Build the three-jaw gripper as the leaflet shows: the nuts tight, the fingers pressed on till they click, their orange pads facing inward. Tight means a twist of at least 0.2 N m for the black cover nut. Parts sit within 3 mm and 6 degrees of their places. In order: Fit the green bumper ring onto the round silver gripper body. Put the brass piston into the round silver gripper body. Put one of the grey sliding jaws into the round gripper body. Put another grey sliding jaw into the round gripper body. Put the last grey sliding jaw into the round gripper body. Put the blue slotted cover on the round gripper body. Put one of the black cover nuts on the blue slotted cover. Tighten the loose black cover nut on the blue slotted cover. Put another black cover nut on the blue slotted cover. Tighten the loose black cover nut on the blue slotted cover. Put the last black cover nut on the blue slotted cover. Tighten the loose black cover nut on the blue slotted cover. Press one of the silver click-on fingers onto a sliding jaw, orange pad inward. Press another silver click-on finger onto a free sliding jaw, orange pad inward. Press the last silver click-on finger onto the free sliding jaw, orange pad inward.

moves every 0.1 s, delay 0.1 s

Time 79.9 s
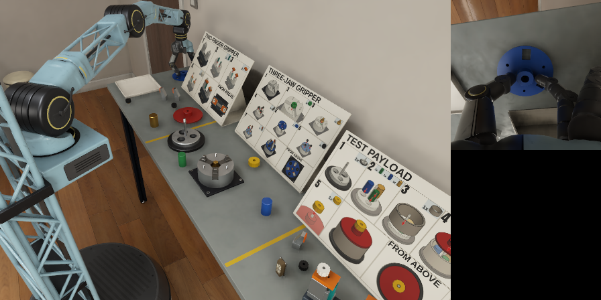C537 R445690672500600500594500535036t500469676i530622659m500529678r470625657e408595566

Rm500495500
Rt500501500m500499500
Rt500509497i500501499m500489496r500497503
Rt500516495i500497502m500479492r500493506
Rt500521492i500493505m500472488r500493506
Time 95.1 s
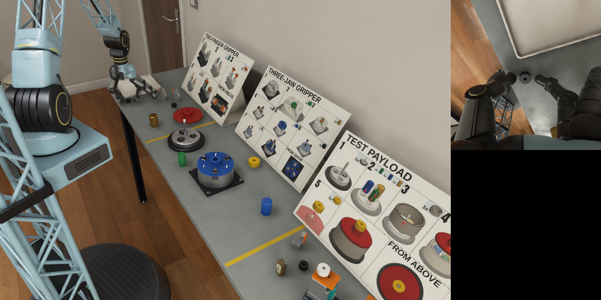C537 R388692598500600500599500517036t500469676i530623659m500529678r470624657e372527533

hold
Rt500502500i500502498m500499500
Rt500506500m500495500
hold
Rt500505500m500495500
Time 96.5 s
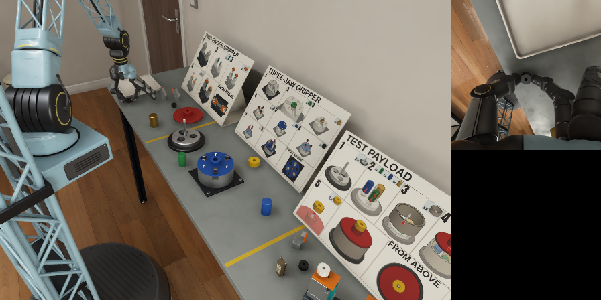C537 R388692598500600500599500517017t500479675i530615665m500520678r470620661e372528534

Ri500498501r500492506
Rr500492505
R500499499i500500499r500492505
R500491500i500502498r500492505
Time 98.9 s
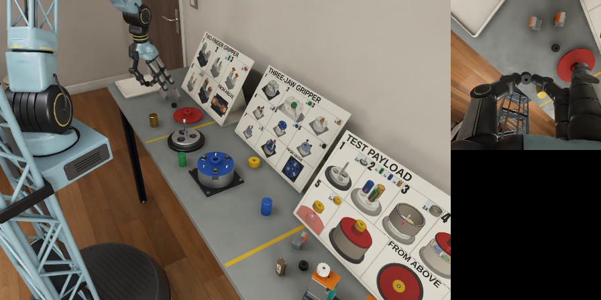C537 R419661580500600500596500472017t500479675i530602674m500520678r470595677e380510510

R542494463500516499500
R541495461499516499500
R540497461499516500500
R538499460499515500500e508497491
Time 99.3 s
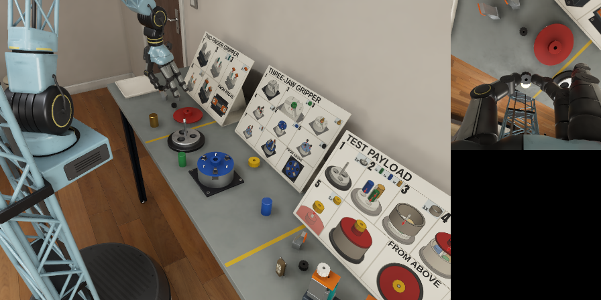C537 R437659565500600500587500451017t500479675i530602674m500520678r470595677e385507503

R538498459499515499500
R536499458499514499500
R535500457500514499500
R534501455499514499500
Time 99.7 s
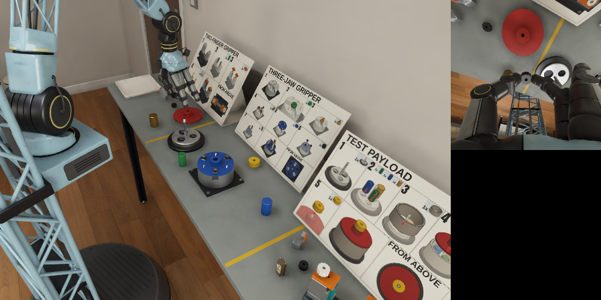C537 R450659550500600500576500435017t500479675i530602674m500520678r470595677e389506499

R533501455499514499500
R532502455499513500500
R532502454499513500500
R531502453499513499500
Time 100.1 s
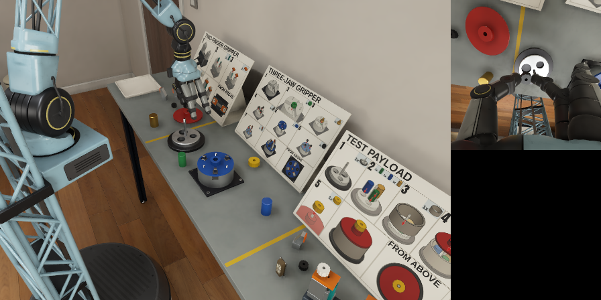C537 R464659532500600499562499421017t500479675i530602674m500520678r470595677e395505495

R529503453500513499500
R528504452500513499500
R529505451499513499500
R528505452499512499500
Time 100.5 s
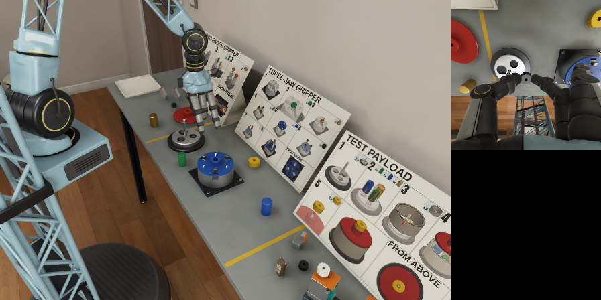C537 R477661512501600500546499411017t500479675i530602674m500520678r470595677e402505492

R527505452499512500500
R526505451499512500500
R525506450499512499500
R524507450499511499500
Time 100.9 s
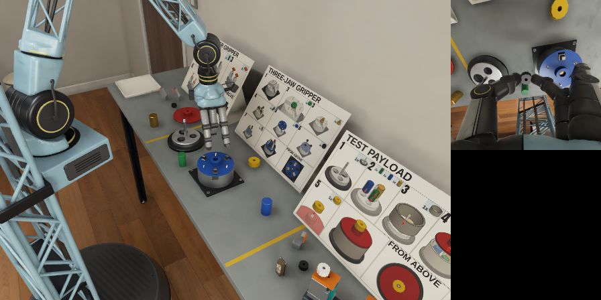C537 R490663490500600498528498404017t500479675i530602674m500520678r470595677e411507491

R524508450500512499500
R523510452500511499500
R521511456499509499500
R515511466499505500500
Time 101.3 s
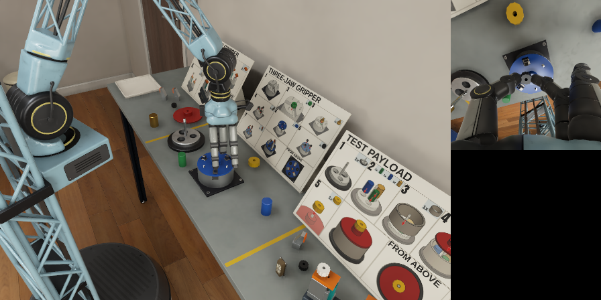C537 R500667470501600499512498401017t500479675i530602674m500520678r470595677e422511488

R510510478
R505506489500501499500
hold
hold
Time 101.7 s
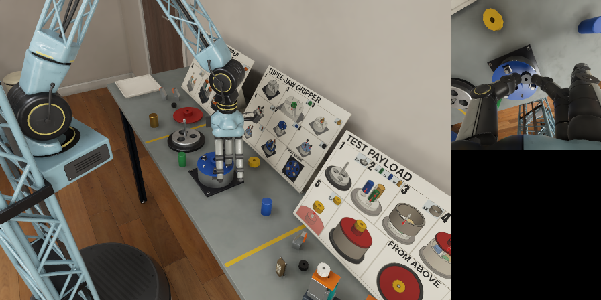C537 R504670461501600498509498400017t500479675i530602674m500520678r470595677e430514486

hold
Rt500512496i500506496m500478491
hold
hold
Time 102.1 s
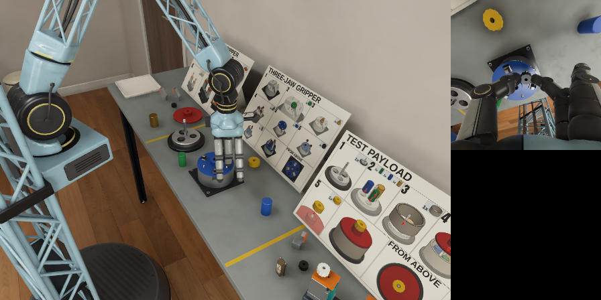C537 R503670461501600498508498400017t500479675i530602674m500519678r470595677e430514486

R500503500499500500500
R500506500498500500500
R500508501
R500507501
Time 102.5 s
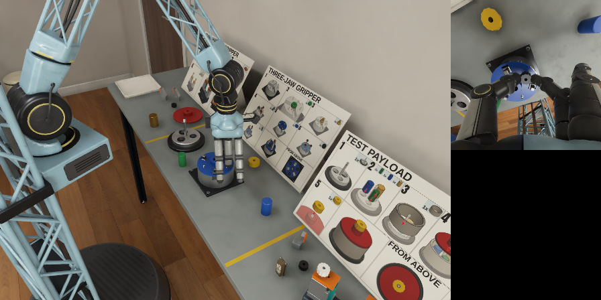C537 R504672461501600496508496400017t500479675i530603674m500519678r470595677e431515487

R499506500
R499506500
hold
hold
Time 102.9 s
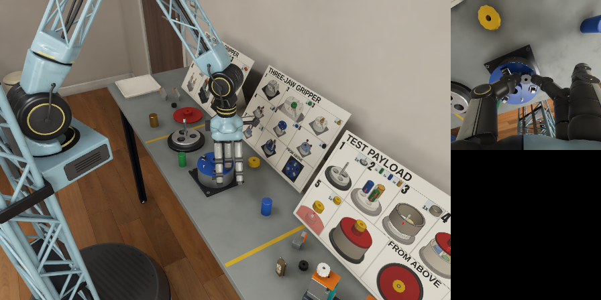C537 R503674461501600496509496400017t500479675i530603674m500519678r470595677e432516488

hold
hold
R500501501500518500500
R500501500500537500500
R500501500500546500500
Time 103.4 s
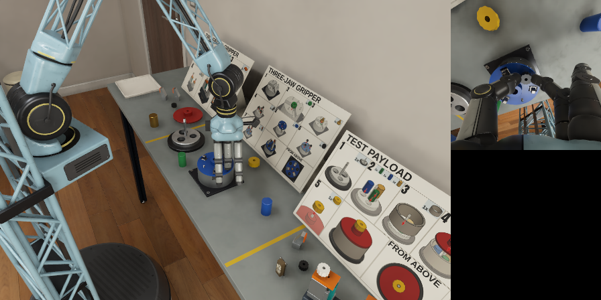C537 R503674461501600496500496400017t500479675i530603674m500519678r470595677e433516489

R500501500499547500500
R500501500499547500500
R500501500499543500500t500509497i500504497m500484494
R500500499500528500500t500503499i500502499m500494498
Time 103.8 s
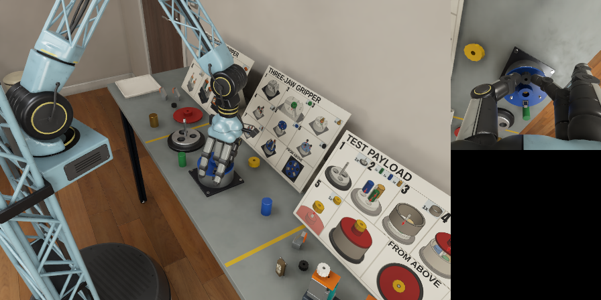C537 R503674461499600496439496421017t500479675i530603674m500519678r470595677e433522500

Rt500499500i500501500m500501500
R500500500500502500500
Rm500501500
Rt500499500i500499500m500501500
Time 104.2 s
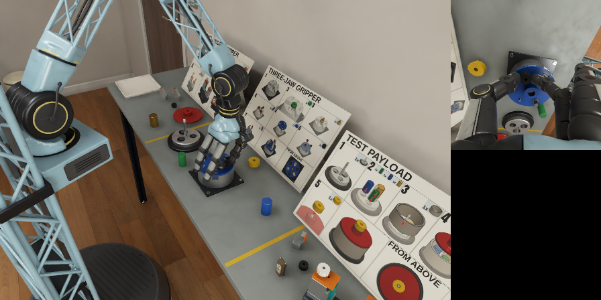C537 R504674461498600496421496439020t500477676i530603674m500521678r470595677e433524504

Rt500497500i500504498m500503500r500505497
Rt500494500i500510493m500505500r500513493
Ri500515490m500504500r500517490
R500499499t500501500i500515489m500499500r500518488
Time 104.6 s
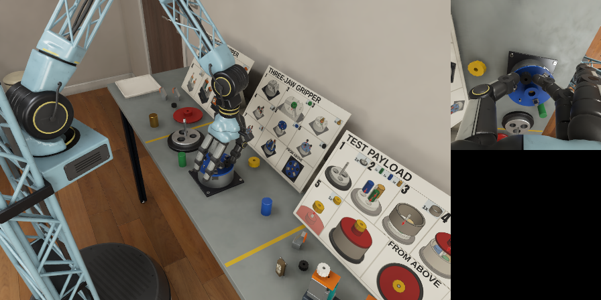C537 R504674461498600496421496439026t500474676i530606671m500524678r470600674e433524504

R499494499502500499500t500502500i500512491r500516489
R498489499503498498500i500507494r500512491
R498491499503486498500i500504496r500507494
R499496500502473499500i500504496
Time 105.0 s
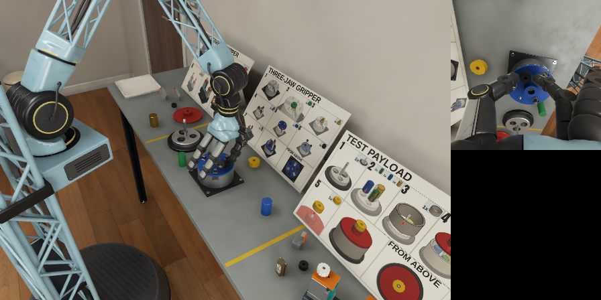C537 R503672461499600498422498438026t500474676i530621661m500523678r470622660e431522502

R501500500500460500500i500504496r500504496
R501499500500452500500i500503497r500503497
R500499500500449501500
R500499500500448501500
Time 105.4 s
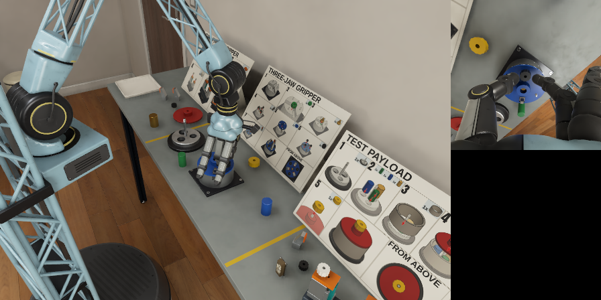C537 R503671461500600499463499407025t500474676i530620661m500523678r470620661e431517492

R501500500500448500500i500503497r500503497
R500500501501448500500r500503497
R500500500501449500500i500503497r500503497
R501499500500449500500i500506494r500503497
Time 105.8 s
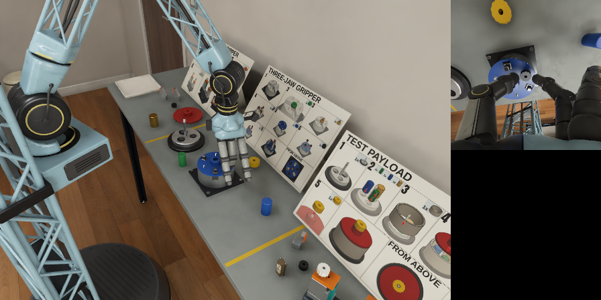C537 R503671461500600499537499407025t500474676i530618662m500523678r470618663e432513482

R500499500500449500500r500503497
R500499501500448501500r500504496
R500500500500448501500
R500500501501449500500r500506495
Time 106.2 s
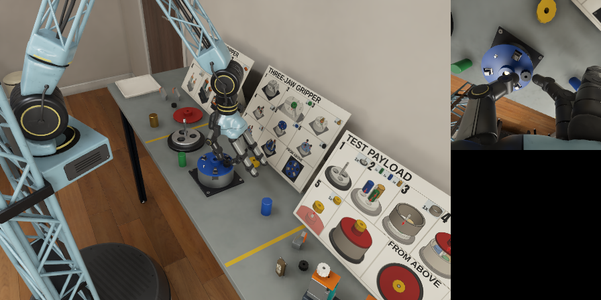C537 R503671461500600499590500457025t500474676i530619662m500523678r470615665e432511473

R500500500501449500500
R499499500500448500500
R500500501500448500500r500505496
R500500501500449501500r500505496
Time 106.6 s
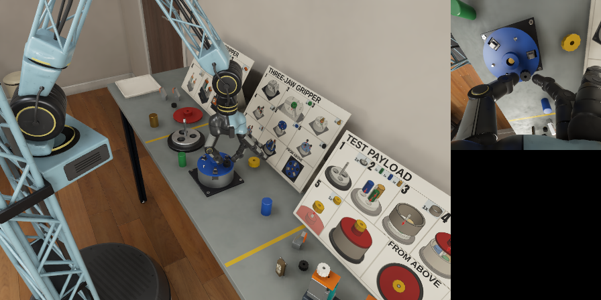C537 R503671461500600499595500530025t500474676i530619662m500523678r470618663e433510464

R500500499500449501500r500505496
R500500500500449500500r500504496
R499500500501448500500
R499500500501448500500
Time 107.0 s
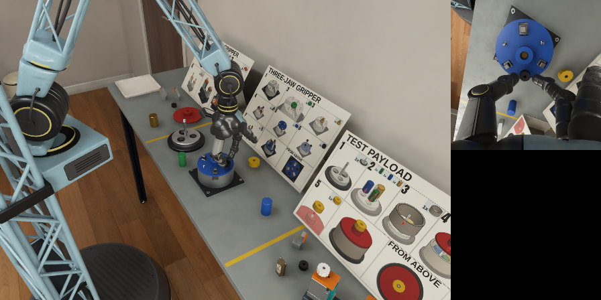C537 R503671461500600499550501587025t500474676i530619662m500523678r470623659e434510456

R500500500500449500500
R500500500500449500500
R500499500500448500500
R500500500500448500500i500503497
